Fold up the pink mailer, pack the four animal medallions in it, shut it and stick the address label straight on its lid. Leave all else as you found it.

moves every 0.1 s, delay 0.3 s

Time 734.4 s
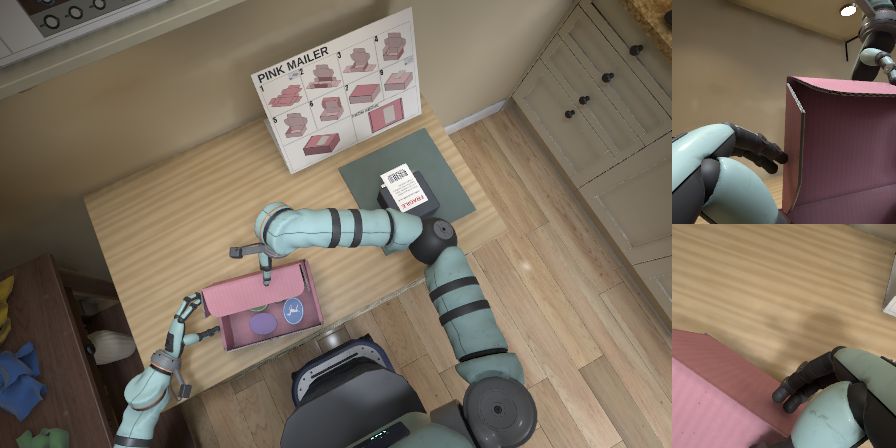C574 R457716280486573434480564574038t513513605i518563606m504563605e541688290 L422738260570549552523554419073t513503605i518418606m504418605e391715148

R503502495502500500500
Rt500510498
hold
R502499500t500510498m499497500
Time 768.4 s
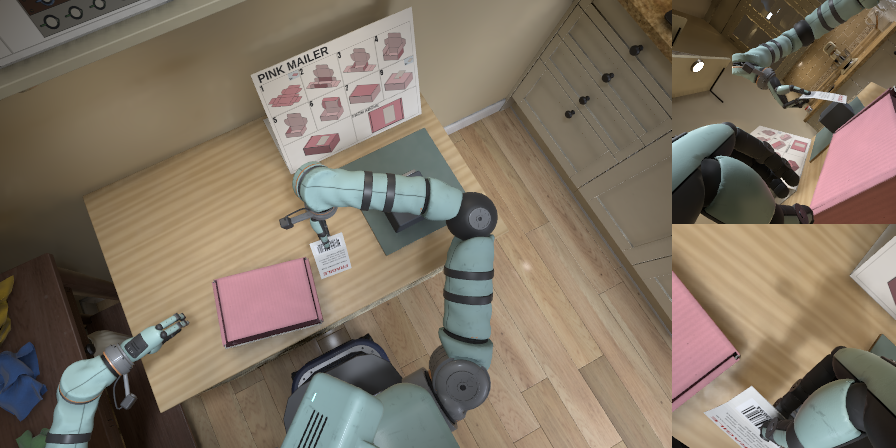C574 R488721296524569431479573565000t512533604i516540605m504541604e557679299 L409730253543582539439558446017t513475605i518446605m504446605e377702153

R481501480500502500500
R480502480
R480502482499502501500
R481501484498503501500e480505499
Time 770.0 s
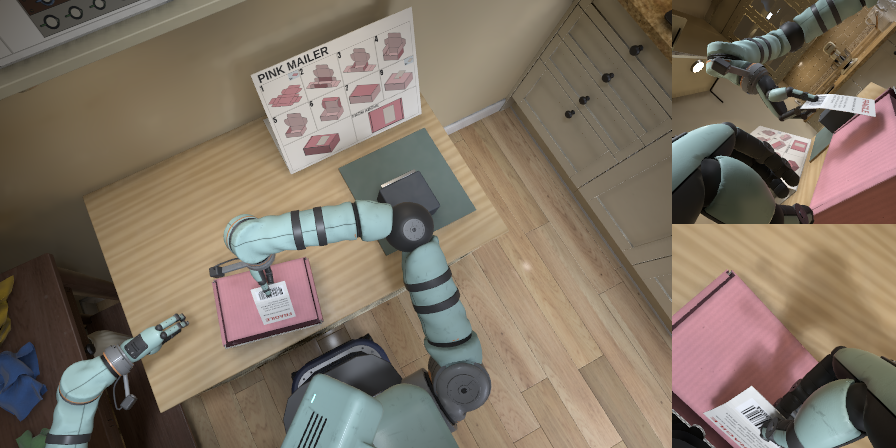C574 R457724272518566427486575564000t512533604i516540605m504541604e529679294 L409730253543582539439558446017t513475605i518446605m504446605e377702153

R500502499
R500504499
R500504500
R500503500
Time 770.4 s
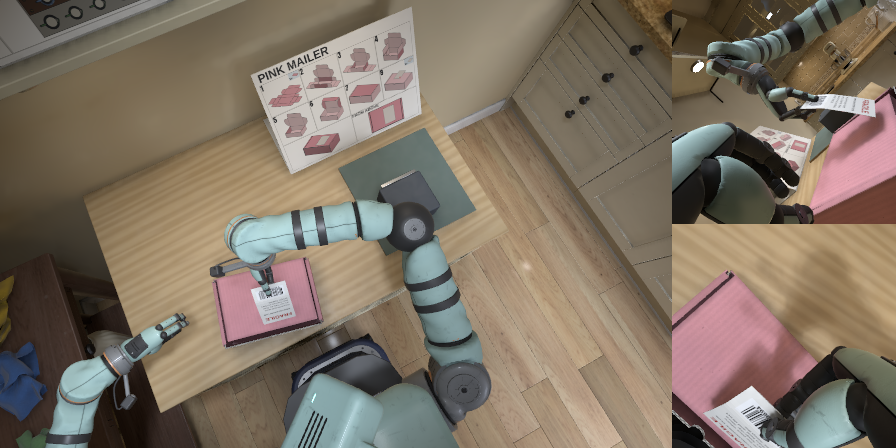C574 R457725272517566427486575564000t512533604i516540605m504541604e529679295 L409730253543582539439558446017t513475605i518446605m504446605e377702153

R499503500
R500504500
R500505501
R500505501
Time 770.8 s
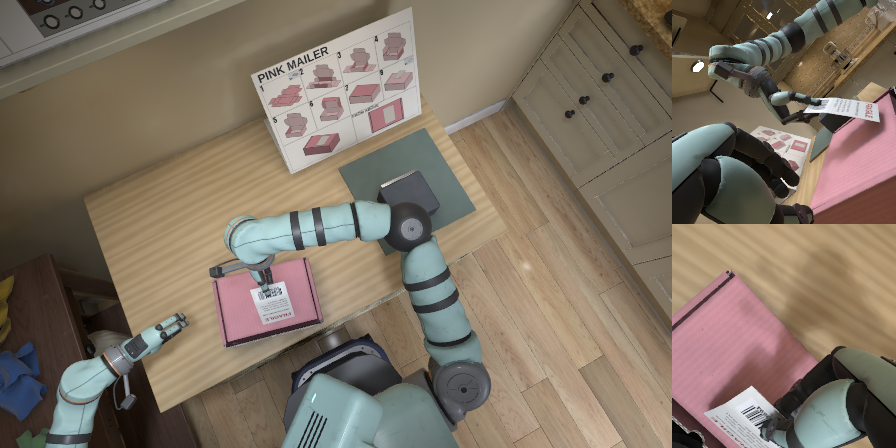C574 R456727272517566427486575564000t512533604i516540605m504541604e528680295 L409730253543582539439558446017t513475605i518446605m504446605e377702153

R501504502
R501504503
R501504503
R501504504
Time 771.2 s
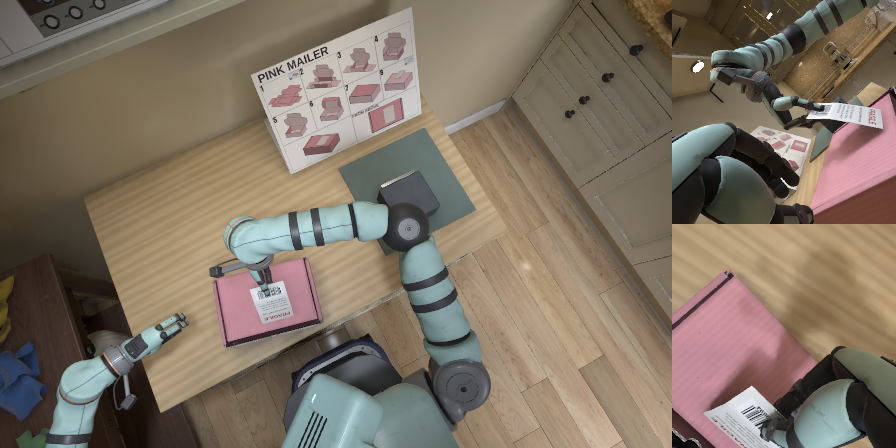C574 R456729273517566427486575564000t512533604i516540605m504541604e527682295 L409730253543582539439558446017t513475605i518446605m504446605e377702153

R500504505
R500503504
R500503503
R501504503
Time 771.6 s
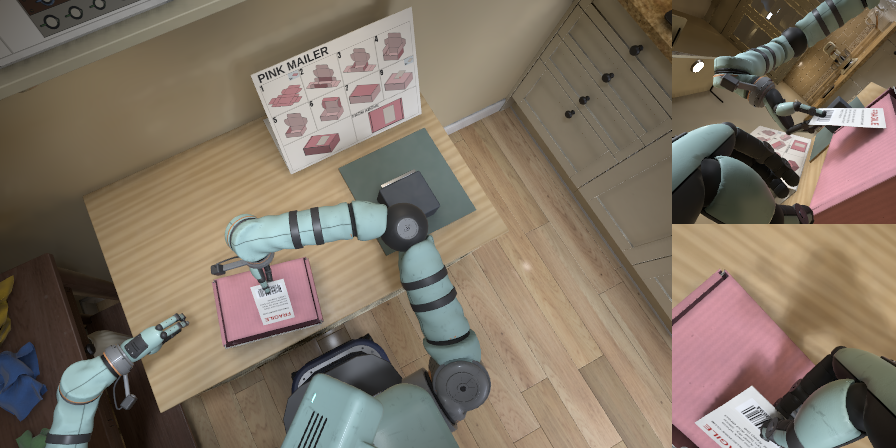C574 R455732275517566427486575564000t512533604i516540605m504541604e527683296 L409730253543582539439558446017t513475605i518446605m504446605e377702153

R501505503
R500505503
R500505503
R500505503
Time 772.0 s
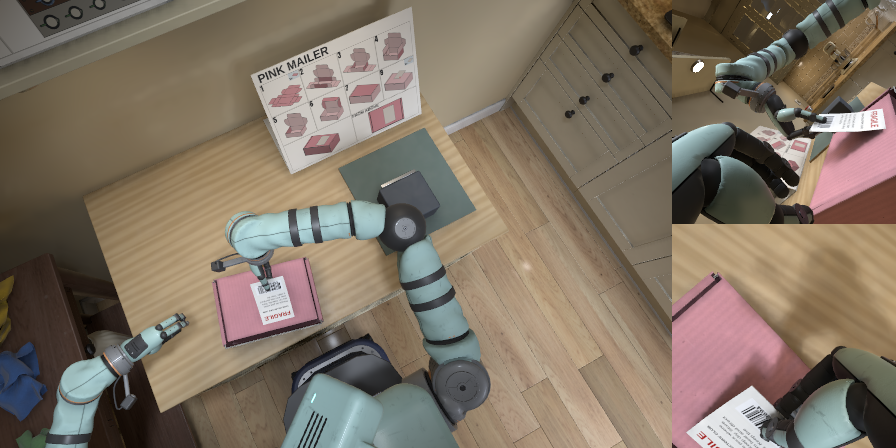C574 R455734276517566427486575564000t512533604i516540605m504541604e527685296 L409730253543582539439558446017t513475605i518446605m504446605e377702153

R501505502
R501504502
R501504501
R501504501
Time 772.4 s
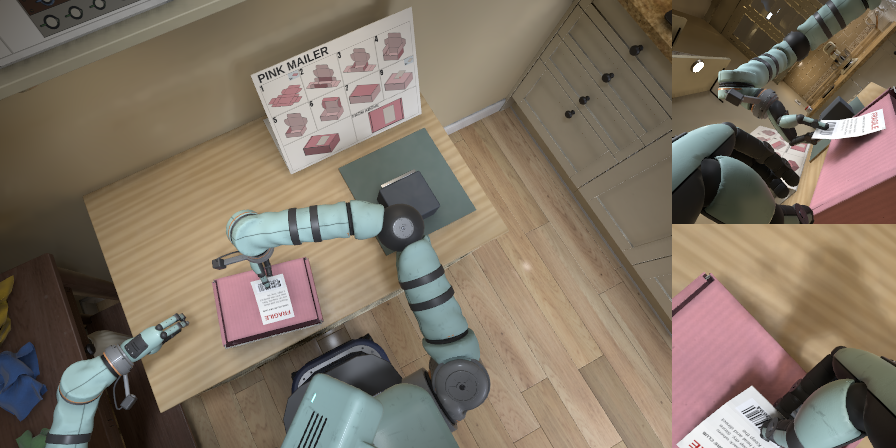C574 R454737278517566427486575564000t512533604i516540605m504541604e526687296 L409730253543582539439558446017t513475605i518446605m504446605e377702153

R501503501
R501502500
R502501500
R502500500
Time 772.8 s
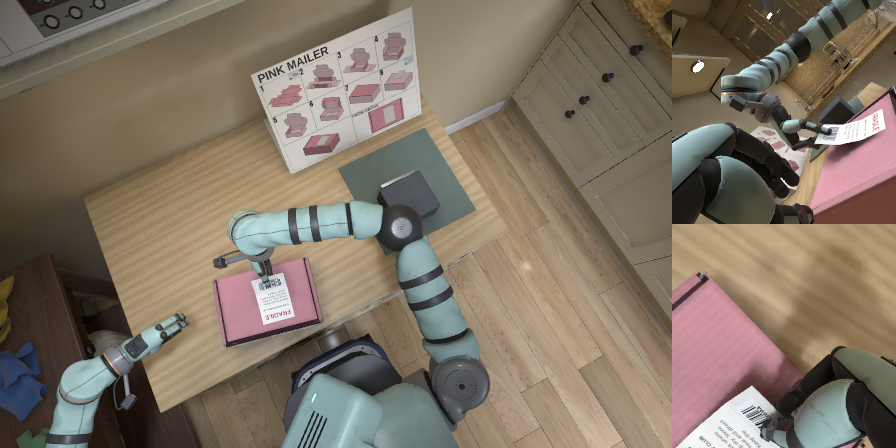C574 R454739279518566427486575564000t512533604i516540605m504541604e526689297 L409730253543582539439558446017t513475605i518446605m504446605e377702153

hold
hold
L507498500499500502500t500496500i500503500m500503500
L512499500498501503500t500493500i500505500m500505500
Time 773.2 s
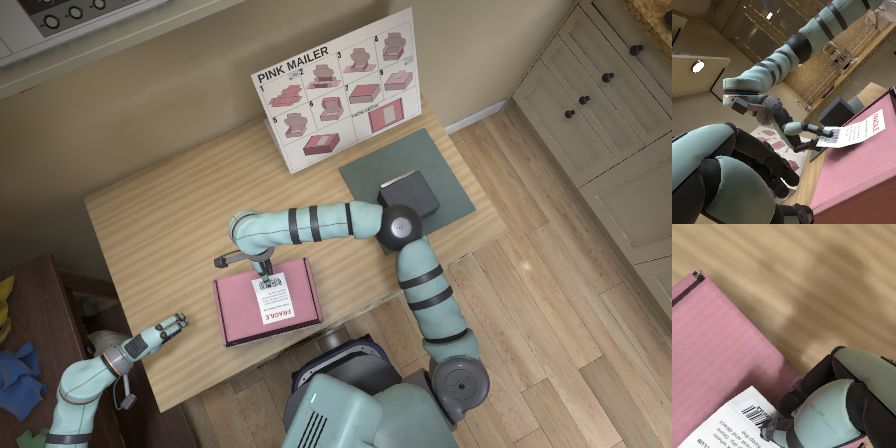C574 R454741279517566427486575564000t512533604i516540605m504541604e526690297 L409730253543582539439558446017t513475605i518446605m504446605e377702153

L516499500498502504500
L517499500498502504500t500494500i500505500m500505500
L518499501498502505500t500494500i500505500m500505500
L519499501497502505500t500494500i500505500m500505500
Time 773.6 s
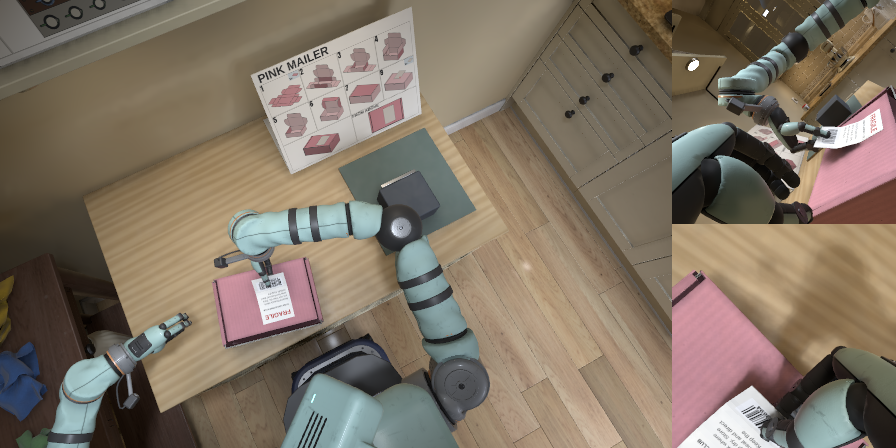C574 R454741279517566427486575564000t512533604i516540605m504541604e526690297 L411731253541583537437555445012t513472605i518448605m504448605e377701154

L521499502497502505500i500506500m500505500
L522500503497502506500t500495498i500503499m500501499
L524500503497502506500t502482492i499512495m500506497
L526500503496502506500t503476489i499516492m500508496
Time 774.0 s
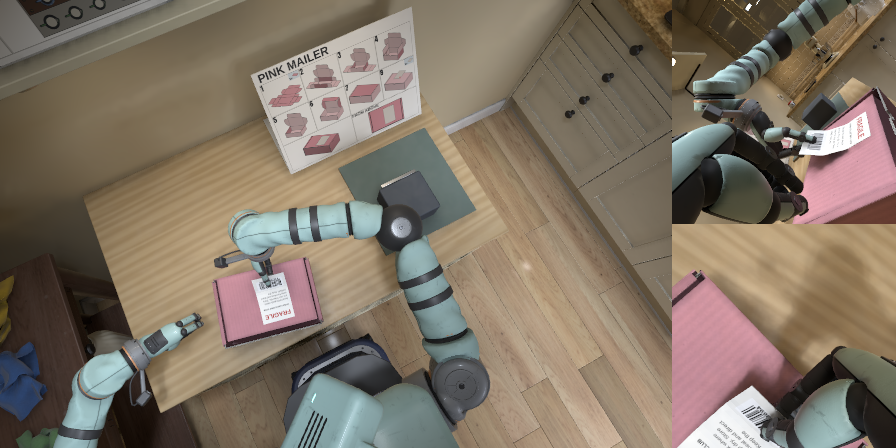C574 R454741279517566427486575564000t512533604i516540605m504541604e526690297 L419731254536587533432549445000t513465605i518454606m504454605e376701157

L526500502496503506500t505467480i498522487m501512494
L525499501496503507500t506471483i499519489m501509495
L525501501496503507500t507472483
L525502501496503506500t507472481i498518488m502510494
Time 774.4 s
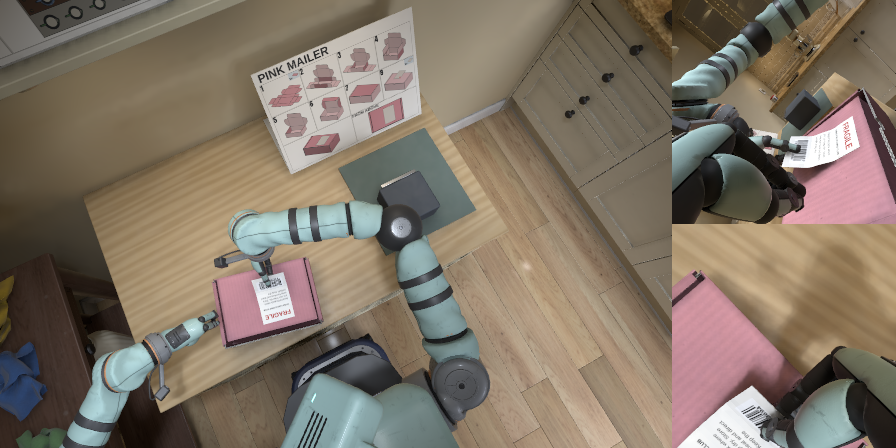C574 R454741279517566427486575564000t512533604i516540605m504541604e526690297 L428732255529592527426539445000t511462604i517458605m503458604e375702164

L525502502497502506500t507468477i498521486m500513492
L526501502497502507500
L526500503496503507500
L526500504496503506500t507471478m502512493
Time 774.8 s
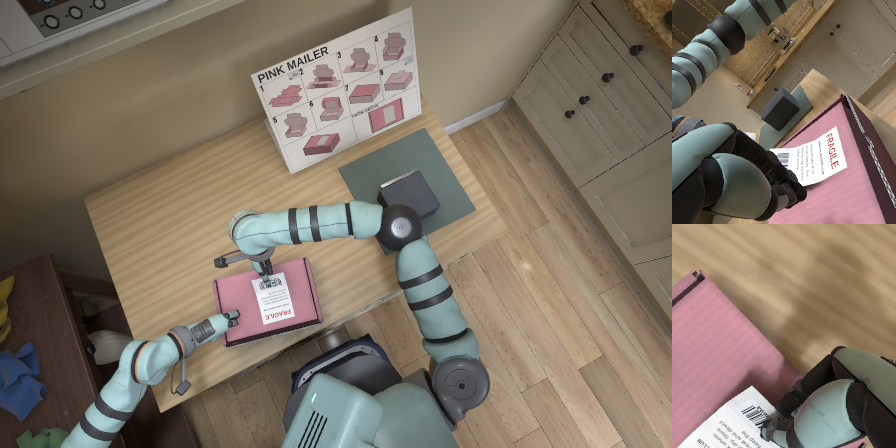C574 R454741279517566427486575564000t512533604i516540605m504541604e526689297 L439734256521596519420528447000t511457602i518461604m505457605e374703174

L524502504497502505500t507472479
L521504503498502504500t507474480i498518488
L518507503t507475481
L516509504500500501500
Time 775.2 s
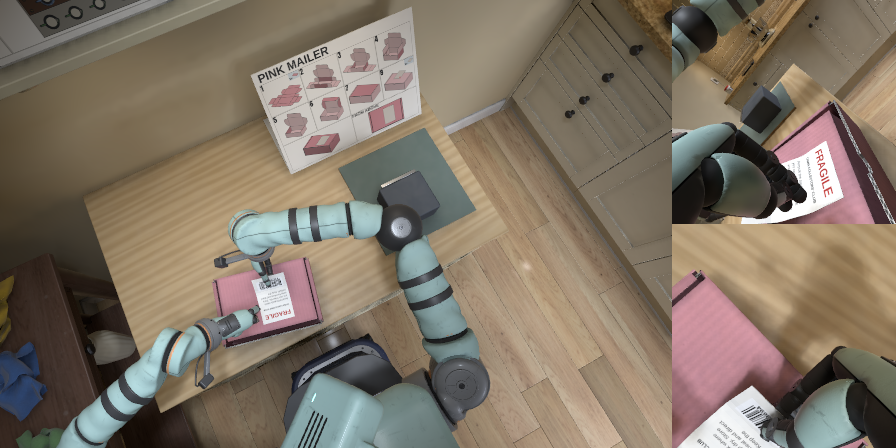C574 R454741279517566427486575564000t512533604i516540605m504541604e526689297 L449735257512598513416517449000t511453600i517463602m502458604e374703188

L512510504i498517489
L509510504500500500500
L506509502
L505508500
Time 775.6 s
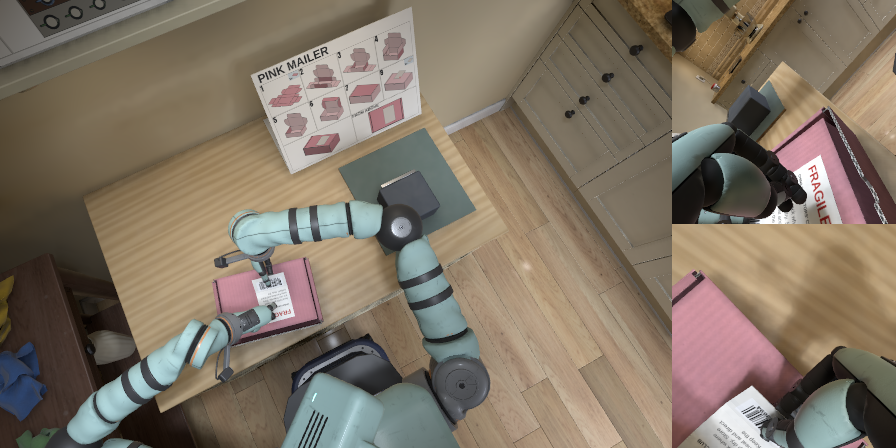C574 R454741279517566427486575564000t512533604i516540605m504541604e526689297 L457738259508599511414512450000t511452600i517463602m503458604e377705198

L503505500
hold
hold
hold
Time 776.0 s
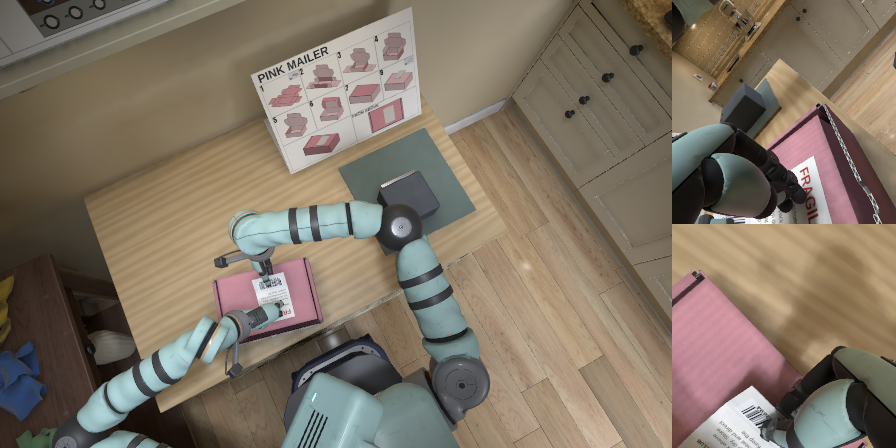C574 R454741279517566427486575564000t512533604i516540605m504541604e526689297 L459743260508599511414512450000t511452600i517463602m503459604e377708201

hold
L502500499
L502501499
L501501499
L501501499
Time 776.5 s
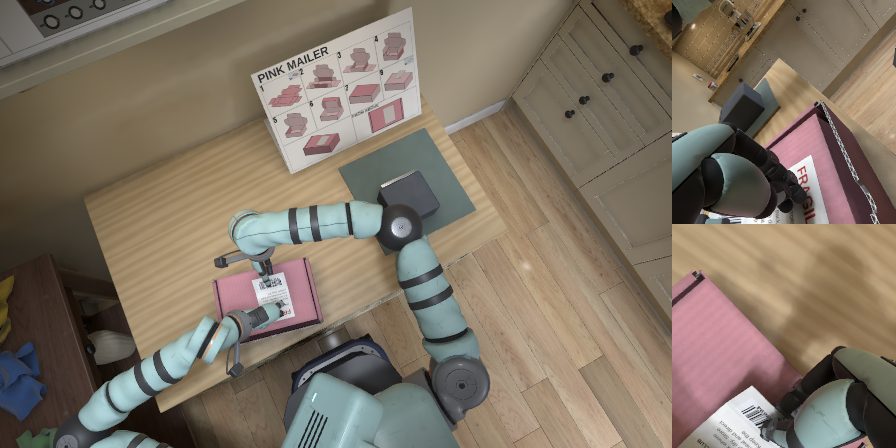C574 R454741279517566427486575564000t512533604i516540605m504541604e526689297 L459744260508599511414512450000t511452600i517463602m503459604e377708202

L501501500
L502501500
L502501499
L501501499
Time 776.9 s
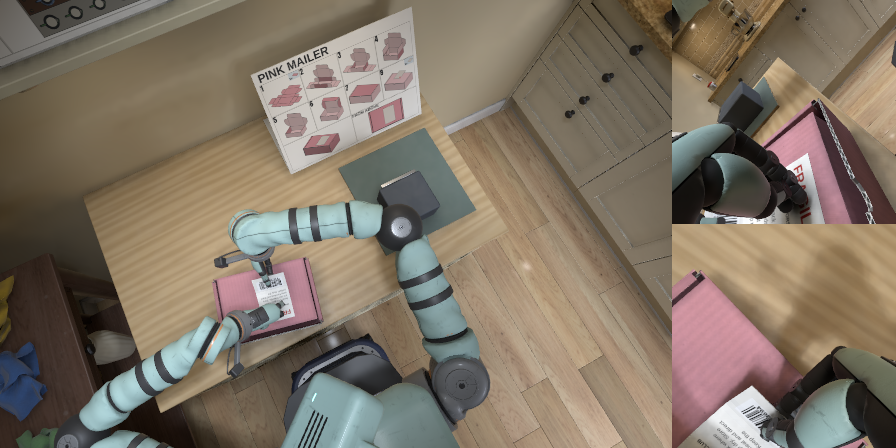C574 R454741279517566427486575564000t512533604i516540605m504541604e526689297 L459745260508599511414512450000t511452600i517463602m503459604e377709201

L501502499
hold
hold
hold
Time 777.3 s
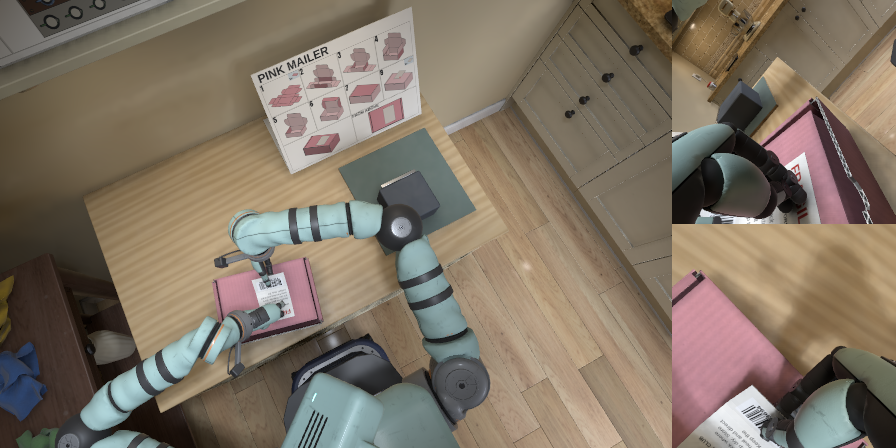C574 R454741279517566427486575564000t512533604i516540605m504541604e526689297 L460746260508599511414513450000t511452600i517463602m503459603e377709201

hold
Rt501510497i501494498m500497499 L501501499
R501498500t501500500i500501500m500499500
Rt500499500m500501500
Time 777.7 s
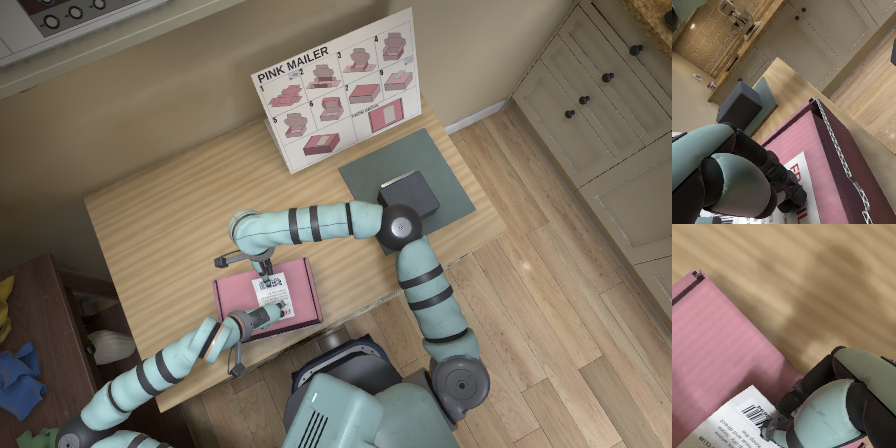C574 R454741279517566427486575564000t512533604i516540605m504541604e526689297 L460746260508599511414513450000t511452600i517463602m503460603e377709202

Rt500499500i499502501m500502500
Rt500499500i499503501m500503500
Rt500498499i499505501m500504500
Rt500494499i500511500m500507500
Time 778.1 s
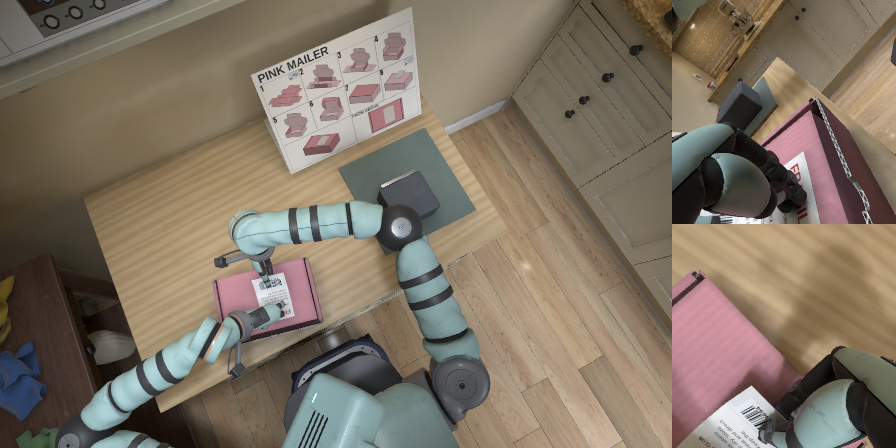C574 R454741279517566427486575564000t512530605i516540605m504542604e526689297 L460746260508599511414513450000t511452600i517463602m503460603e377709201

Rt500496500i500514500m500507501
Rt500499500i503515498
Ri503511498m500503501
R501498500i502501500m500502500
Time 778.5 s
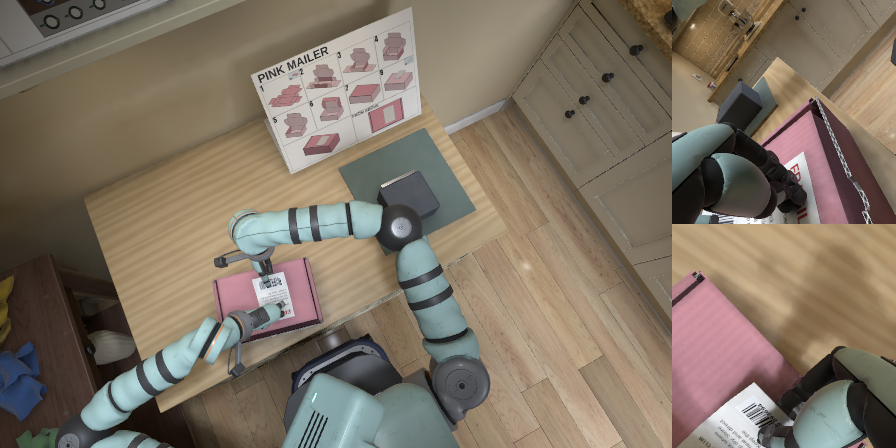C574 R454741279517566427486575564007t512527604i515546606m504547604e526689297 L460746260508599511414513450000t511452600i517463602m503460603e377709202

Ri501496501
Ri500494501
R501497500
R501496501
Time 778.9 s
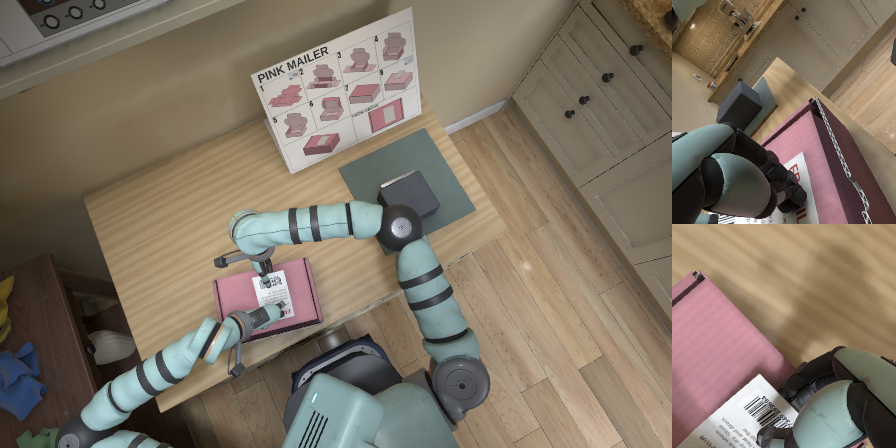C574 R454740279517566427486575564015t512527604i518557604m504552605e526689297 L460746260508599511414513450000t511452600i517463602m503460603e377709201

R501496502
R500496503
R499495504
R499494505m500499500
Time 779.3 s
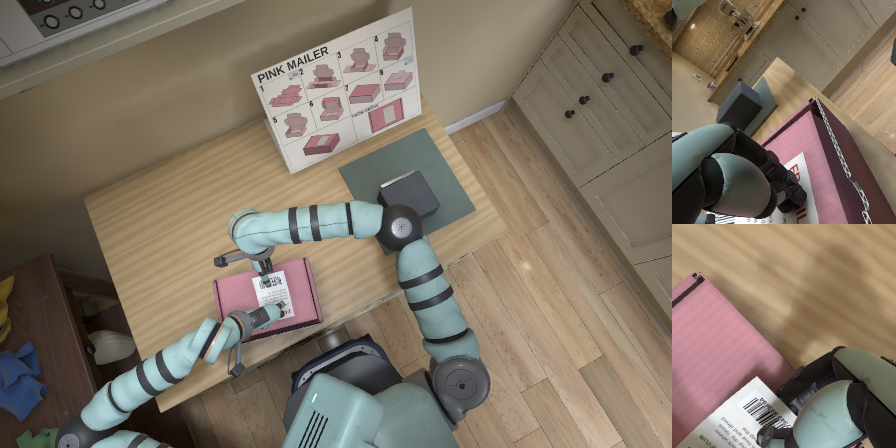C574 R454740280517566427486575564012t512527604i518552605m504552605e526689297 L460746260508599511414513450000t511452600i517463602m503460603e377709201

R500493506
R500492507
R499492508
R499492508
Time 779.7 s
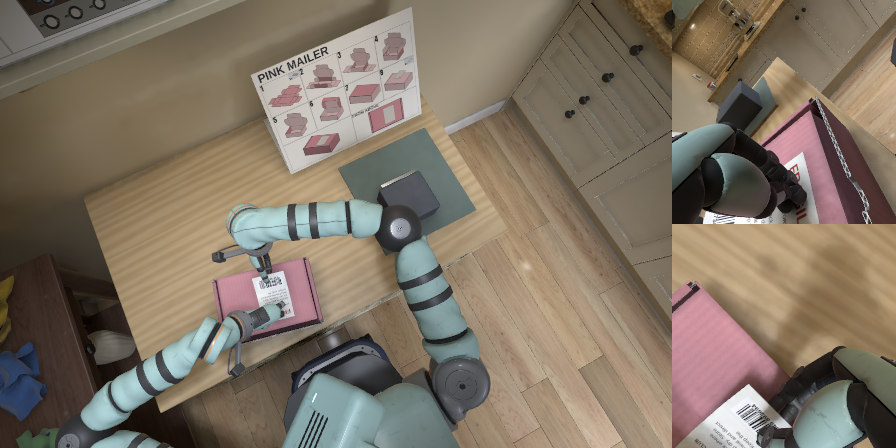C574 R453738282517566427486575564012t512527604i518552605m504552605e525689296 L460746260508599511414513450000t511452600i517463602m503460603e377709201

R499492508
R500493506
R500496502
hold
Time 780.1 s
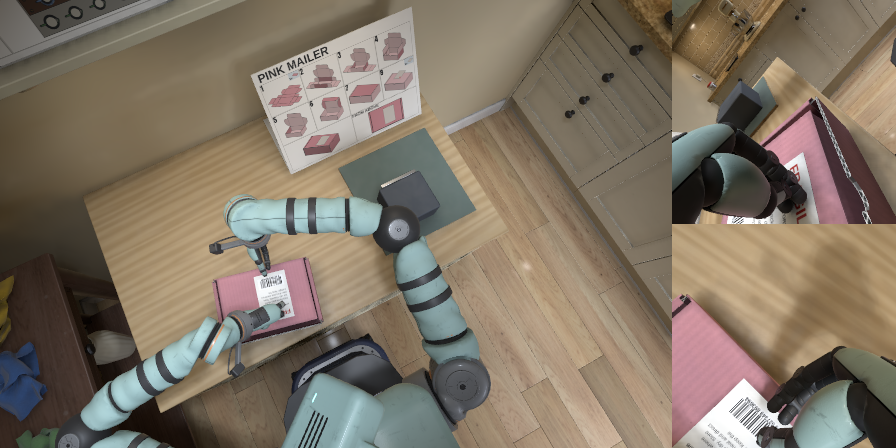C574 R453735286517566427486575564012t512527604i518552605m504551605e524687296 L460746260508599511414513450000t511452600i517463602m503460603e377709201

hold
hold
R504497499501498502500t500493500i500506500m500507500
R506497499503495505500t500488500i500512500m500512500
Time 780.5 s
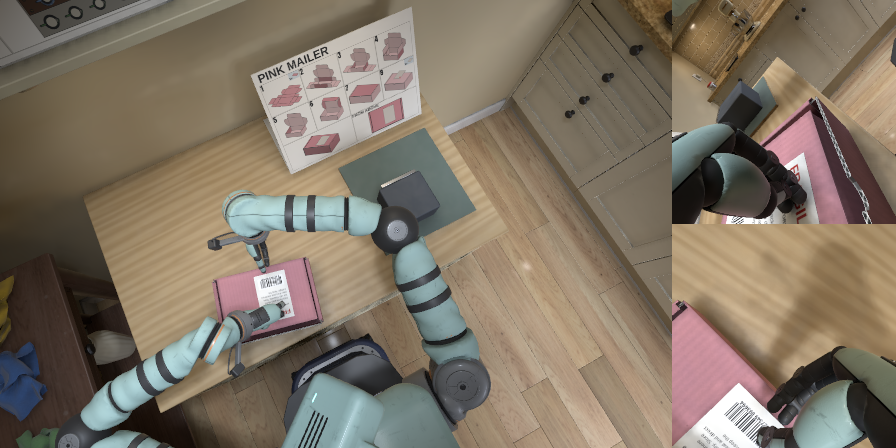C574 R452734287517566427486575564012t512527604i518552605m504551605e523687295 L460746260508599511414513450000t511452600i517463602m503460603e377709201

R507497499505494506500t501483500i500517500m500517500 L501502500
R508497499505494506500t501482500i500518500m500518500
R508497499505493506500t500481500i500518500m500518500 L501501499i498517489
R508497499506493507500t500482500i500518500m500518500
